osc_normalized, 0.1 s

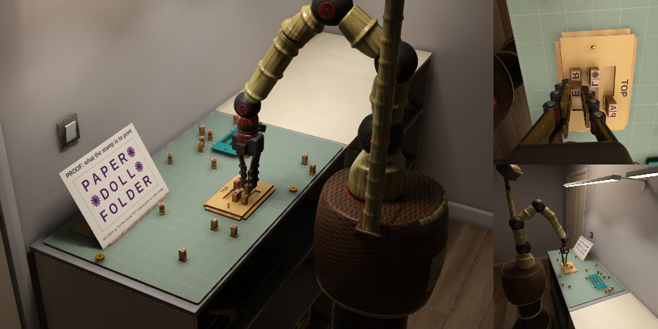R 433 54 1002, -1 0 -100, 100 -2 -1, 15. Base. Camera -510 1759 2228, 42 -75 -51, -87 -49 0

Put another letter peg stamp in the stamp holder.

[0.001, 0.001, -0.024, 0.000, 0.000, 0.000, 0.86, 0.000, 0.000, 0.000]
